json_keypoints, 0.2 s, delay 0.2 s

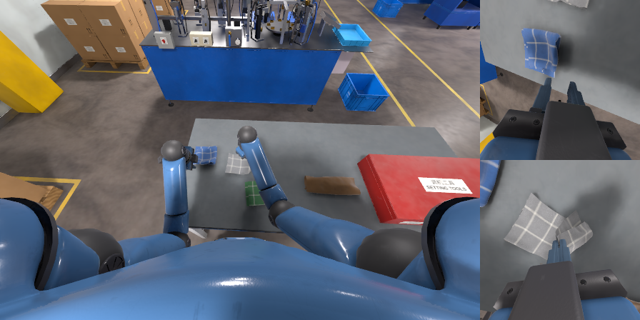R 563 -34 883, 22 -2 -97, 64 -76 16, 2. L 497 226 921, 35 -1 -94, -94 3 -35, 34. Base. Head 0 58. Camera 99 0 1582, 53 0 -85, 0 -100 0
{"right": {"points": [536.8, -30.9, 999.9, 556.3, -25.2, 881.1, 570.4, -41.9, 884.7]}, "left": {"points": [455.0, 227.7, 1033.6, 471.7, 227.3, 911.7, 522.4, 225.4, 930.7]}, "base": [0.0, 0.0, 0.000], "head": [-0.001, 1.013]}

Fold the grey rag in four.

{"right": {"points": [516.0, -8.6, 993.6, 543.0, -4.2, 876.2, 559.2, -16.8, 881.4]}, "left": {"points": [464.5, 244.2, 1037.4, 474.7, 243.7, 914.4, 529.9, 241.6, 932.8]}, "base": [0.1, 0.2, 0.000]}
